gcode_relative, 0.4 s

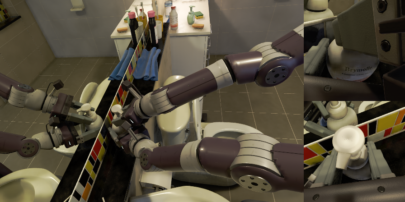R 740 -105 105, 78 -18 -59, -23 -97 0, 43. L 742 -104 59, 68 -70 -23, -72 -70 -1, 82. Camera 484 322 616, 21 -69 -69, -98 -17 -13

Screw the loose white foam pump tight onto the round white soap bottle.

T1 G91 G1 X3.9 Y0.5 Z0.5 A0.2 B0.1 C15.9 S65.9
T2 G91 G1 X0.0 Y-0.2 Z0.0 A0.0 B0.0 C0.0 S53.3
